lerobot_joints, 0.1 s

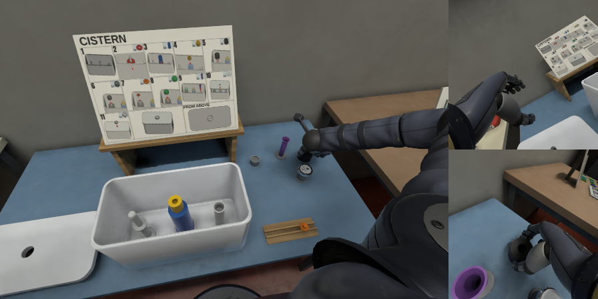R joints 77 76 -120 96 32 -61 150, 451 -570 39, 31 0 -95, -1 -100 0, 52, tips 15 11 125, 24 78 125, 6 79 126, -10 41 66, -21 39 59. L joints -51 62 65 125 -70 40 160, 429 381 364, 47 -36 -81, -77 28 -57, 65, tips 15 -6 124, 21 -86 126, 4 -87 126, -13 -87 122, -27 -87 110. Torso joints 700. Base. Head -26 49. Camera 120 -34 668, 59 -28 -76, -44 -90 0
{"right_j1.pos": 77.1, "right_j2.pos": 76.0, "right_j3.pos": -120.3, "right_j4.pos": 95.9, "right_j5.pos": 32.3, "right_j6.pos": -60.9, "right_j7.pos": 150.4, "right_grip.pos": 54, "right_thumb_x.pos": 14.7, "right_thumb_y.pos": 11.3, "right_thumb_z.pos": 124.5, "right_index_x.pos": 23.8, "right_index_y.pos": 77.8, "right_index_z.pos": 125.0, "right_middle_x.pos": 6.1, "right_middle_y.pos": 78.5, "right_middle_z.pos": 125.6, "right_ring_x.pos": -9.8, "right_ring_y.pos": 40.6, "right_ring_z.pos": 65.8, "right_little_x.pos": -21.1, "right_little_y.pos": 39.4, "right_little_z.pos": 59.4, "left_j1.pos": -51.1, "left_j2.pos": 62.2, "left_j3.pos": 64.6, "left_j4.pos": 125.2, "left_j5.pos": -70.4, "left_j6.pos": 39.5, "left_j7.pos": 160.5, "left_grip.pos": 68, "left_thumb_x.pos": 15.1, "left_thumb_y.pos": -6.5, "left_thumb_z.pos": 124.1, "left_index_x.pos": 20.7, "left_index_y.pos": -86.4, "left_index_z.pos": 125.9, "left_middle_x.pos": 3.9, "left_middle_y.pos": -87.0, "left_middle_z.pos": 125.6, "left_ring_x.pos": -12.6, "left_ring_y.pos": -87.1, "left_ring_z.pos": 121.9, "left_little_x.pos": -27.0, "left_little_y.pos": -87.3, "left_little_z.pos": 109.7, "t1.pos": 700.5, "forward.pos": 0.0, "left.pos": 0.0, "turn_left.pos": 0.0, "pan.pos": -25.9, "tilt.pos": 49.3}

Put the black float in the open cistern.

{"right_j1.pos": 77.1, "right_j2.pos": 76.0, "right_j3.pos": -120.3, "right_j4.pos": 95.9, "right_j5.pos": 32.4, "right_j6.pos": -60.9, "right_j7.pos": 150.4, "right_grip.pos": 37, "right_thumb_x.pos": 15.7, "right_thumb_y.pos": 25.3, "right_thumb_z.pos": 123.5, "right_index_x.pos": 22.7, "right_index_y.pos": 71.8, "right_index_z.pos": 125.0, "right_middle_x.pos": 6.1, "right_middle_y.pos": 73.5, "right_middle_z.pos": 124.5, "right_ring_x.pos": -9.8, "right_ring_y.pos": 40.6, "right_ring_z.pos": 62.8, "right_little_x.pos": -21.2, "right_little_y.pos": 39.4, "right_little_z.pos": 56.4, "left_j1.pos": -51.1, "left_j2.pos": 62.2, "left_j3.pos": 64.6, "left_j4.pos": 125.2, "left_j5.pos": -70.4, "left_j6.pos": 39.5, "left_j7.pos": 160.5, "left_grip.pos": 68, "left_thumb_x.pos": 15.1, "left_thumb_y.pos": -6.5, "left_thumb_z.pos": 124.1, "left_index_x.pos": 20.7, "left_index_y.pos": -86.4, "left_index_z.pos": 125.9, "left_middle_x.pos": 3.8, "left_middle_y.pos": -86.8, "left_middle_z.pos": 125.6, "left_ring_x.pos": -12.6, "left_ring_y.pos": -86.9, "left_ring_z.pos": 121.9, "left_little_x.pos": -27.0, "left_little_y.pos": -89.4, "left_little_z.pos": 108.9, "t1.pos": 700.5, "forward.pos": 0.1, "left.pos": 0.0, "turn_left.pos": 0.0, "pan.pos": -25.7, "tilt.pos": 49.3}
